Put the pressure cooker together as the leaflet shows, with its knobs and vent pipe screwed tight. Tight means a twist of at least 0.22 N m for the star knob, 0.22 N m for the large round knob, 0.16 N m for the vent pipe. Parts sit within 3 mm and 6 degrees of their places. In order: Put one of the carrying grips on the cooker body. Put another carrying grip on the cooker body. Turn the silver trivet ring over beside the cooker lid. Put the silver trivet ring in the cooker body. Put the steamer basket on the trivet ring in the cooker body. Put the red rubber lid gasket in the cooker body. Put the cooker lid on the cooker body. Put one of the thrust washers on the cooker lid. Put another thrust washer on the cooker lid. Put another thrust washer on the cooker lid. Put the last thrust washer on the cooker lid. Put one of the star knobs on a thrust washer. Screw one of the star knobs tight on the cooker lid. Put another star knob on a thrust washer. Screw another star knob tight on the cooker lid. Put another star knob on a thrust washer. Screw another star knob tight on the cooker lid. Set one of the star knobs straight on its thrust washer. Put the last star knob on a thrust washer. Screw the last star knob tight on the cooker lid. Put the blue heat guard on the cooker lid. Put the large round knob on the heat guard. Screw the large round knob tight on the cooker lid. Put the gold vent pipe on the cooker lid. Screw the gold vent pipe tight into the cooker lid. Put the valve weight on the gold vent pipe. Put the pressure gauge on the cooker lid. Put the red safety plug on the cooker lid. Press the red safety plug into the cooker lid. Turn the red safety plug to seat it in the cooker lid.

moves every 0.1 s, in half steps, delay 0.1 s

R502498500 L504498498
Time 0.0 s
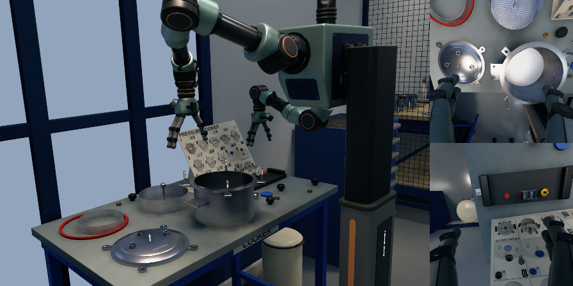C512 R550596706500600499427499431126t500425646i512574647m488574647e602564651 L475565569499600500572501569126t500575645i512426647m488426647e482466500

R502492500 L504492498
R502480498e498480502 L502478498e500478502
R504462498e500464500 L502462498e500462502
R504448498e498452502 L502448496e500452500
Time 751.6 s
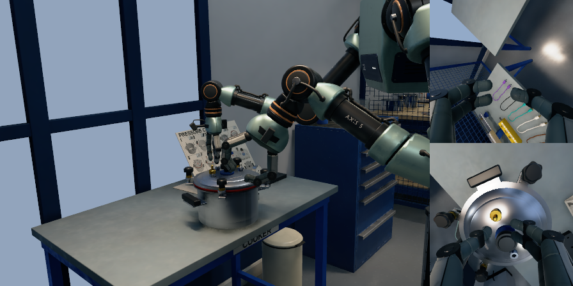C512 R499582575498600501479499598029t500476645i512522646m488523647e575543563 L512562448443581512580559484025t500522630i512480631m488480630e604552402

R568480592489518511500
R568484588499522510500
R568484588510526505500
R568486590502528500500
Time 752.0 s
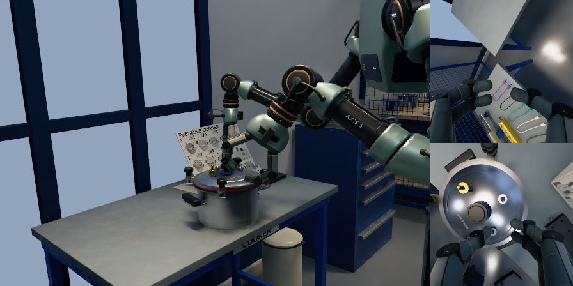C512 R513578594492600498492502600029t500476645i512522646m488523647e589548581 L512562448443581512579559484025t500522630i512480631m488480630e604552402

R566492592488528495500
R566504592493528489500
R562522588503530486500
R552552571507530491500
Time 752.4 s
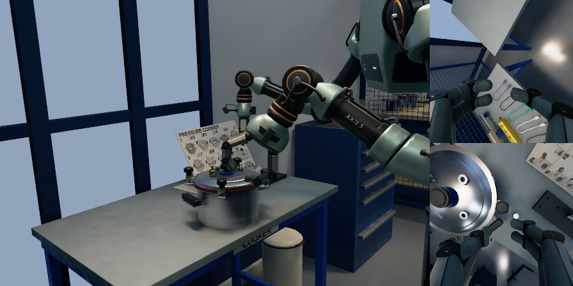C512 R527576613495600498513503599029t500476645i512522646m488523647e602544601 L512562448443581512579559484025t500522630i512480631m488480630e604552402

R540580552504528496500
R524596528502526500500
R511602513500526500500
R506608503500522500500
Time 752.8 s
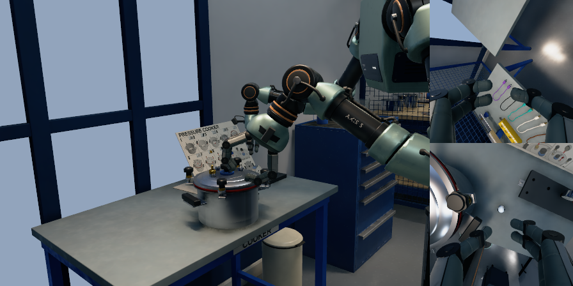C512 R535591625499600501533499594029t500476645i512522646m488523647e610544605 L512562448443581512579559484025t500522630i512480631m488480630e604552403

R502606498502518500500
R502596498502514502500
R500578498502510502500
R502552498
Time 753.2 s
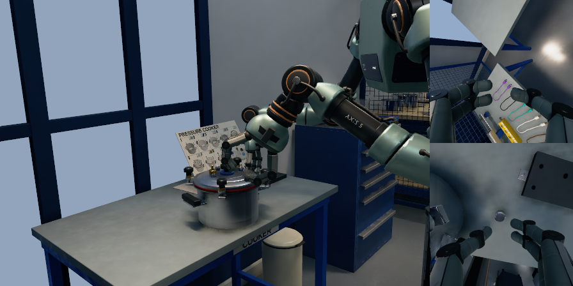C512 R535614625500600501546499589029t500476645i512522646m488523647e609548598 L512562448443581512579559484025t500522630i512480631m488480630e604552403

R502534498
R502514500
hold
R500498498
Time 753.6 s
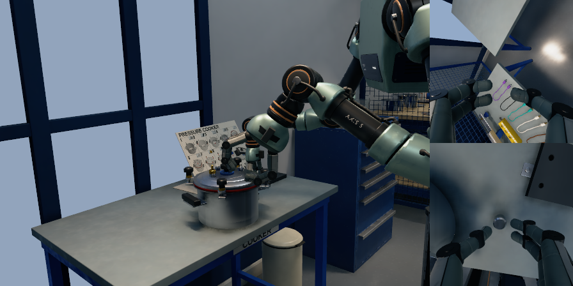C512 R535623625500600501548499588029t500476645i512522646m488523647e607549596 L512562448443581512579559484025t500522630i512480631m488480630e604552403

R502498498500502500500
hold
R502496500500500500500
R502500498
R505514494
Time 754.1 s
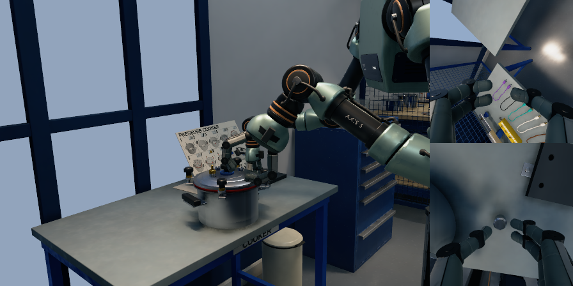C512 R535623625500600501548499588029t500476645i512522646m488523647e607549596 L512562448443581512579559484025t500522630i512480631m488480630e604552403

R509530489
R511544489
R509550491500500502500
R505544494
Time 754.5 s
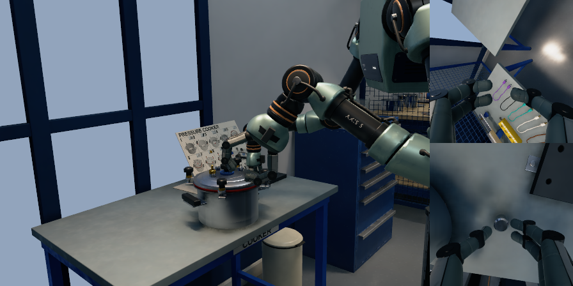C512 R536628624500600501548499588029t500476645i512522646m488523647e606550594 L512562448443581512579559484025t500522630i512480631m488480630e604552403

R502528496
R502512498
hold
R502498500
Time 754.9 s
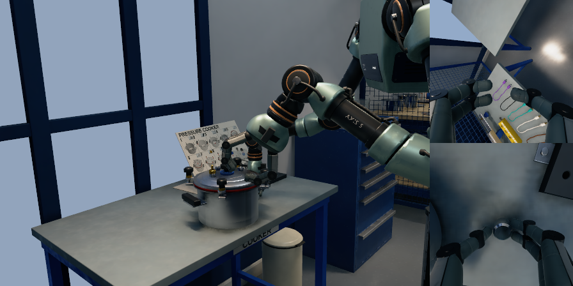C512 R536635623499600501548500588029t500476645i512522646m488523647e605550592 L512562448443581512579559484025t500522630i512480631m488480630e604552403

hold
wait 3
R502500498
hold
hold
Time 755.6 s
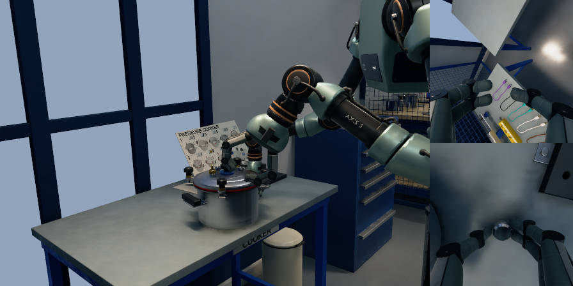C512 R536636623499600501548500588029t500476645i512522646m488523647e604550592 L512562448443581512579559484025t500522630i512480631m488480630e604552403

R500498500
hold
hold
Rt500505500i500493500m500494499
Ri500491500
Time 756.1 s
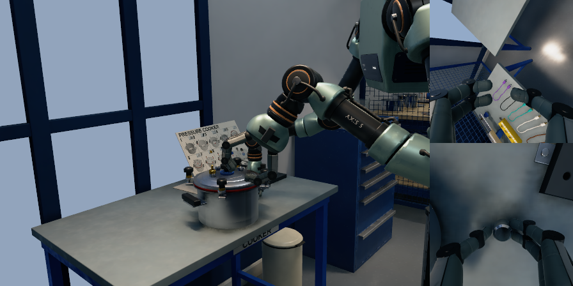C512 R536636623499600501548500588029t500477645i512522646m488523647e604550592 L512562448443581512579559484025t500522630i512480631m488480630e604552403

Rt500505500i500496500m500494499
Rt500503499i500499499m500498499
Rt500509497i500495498m500494498
Rt500515494i500490496m500490496
R502492500t500516493i500489496m500488496
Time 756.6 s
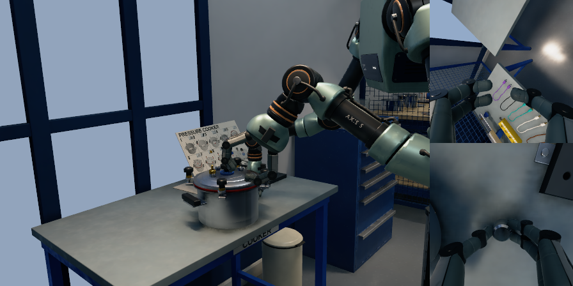C512 R536636623499600501548500588022t500480646i512519646m488519646e604550592 L512562448443581512579559484025t500522630i512480631m488480630e604552403

R502480500t500516494i500488496m500487496
R502462500500498500500t500515494
R502446500500496500500
R500426500500490500500
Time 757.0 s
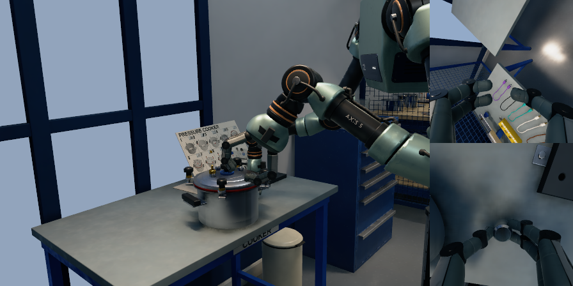C512 R536632623499600501548500588020t500481645i512518646m488519646e606550593 L512562448443581512579559484025t500522630i512480631m488480630e604552403

R500406496500482500500
R500390496500474500500
R502390496500468500500
R498386496500460500500
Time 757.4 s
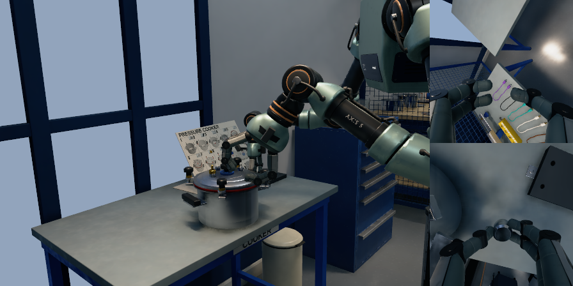C512 R536614623499600501537499593020t500481645i512518646m488519646e611549597 L512562448443581512579559484025t500522630i512480631m488480630e604552403

R493390491498456498500
R482394478498452498500
R470408459500450500500
R457424440498448502500
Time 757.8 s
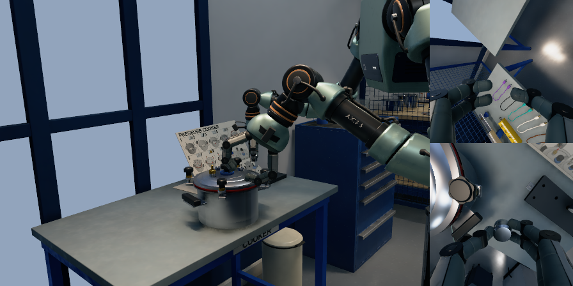C512 R535592621499600501507499600020t500481645i512518646m488519646e610546603 L512562448443581512579559484025t500522630i512480631m488480630e604552403

R447446423495448506500
R441466414499450508500
R440480412509450511500
R436486410509452509500
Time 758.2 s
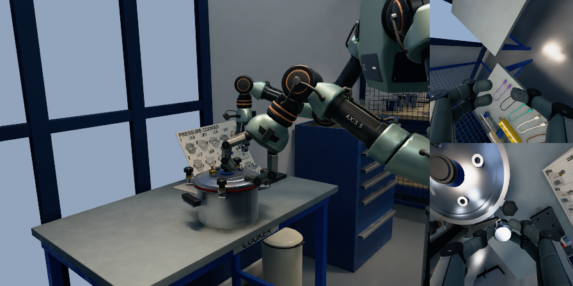C512 R524580607495600499470500595020t500481645i512518646m488519646e599548593 L512562448443581512579559484025t500522630i512480631m488480630e604552403

R436488410503454506500
R438488412504460498500
R440492412511466493500
R445492417509474489500
